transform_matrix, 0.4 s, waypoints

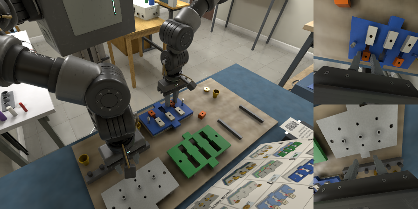R 569 -219 67, 0 0 -100, -15 -99 0, 44. L 461 85 48, 0 0 -100, -16 -99 0, 28. Camera 799 -312 554, -52 48 -71, 68 73 -1
right matrix: 0.989 -0.150 -0.002 0.569 -0.150 -0.989 0.001 -0.219 -0.002 -0.001 -1.000 0.067; gripper: 0.044
left matrix: 0.987 -0.160 0.001 0.461 -0.160 -0.987 -0.001 0.085 0.002 0.001 -1.000 0.048; gripper: 0.028

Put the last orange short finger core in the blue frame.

left matrix: 0.987 -0.159 0.001 0.460 -0.159 -0.987 -0.003 0.085 0.001 0.003 -1.000 0.067
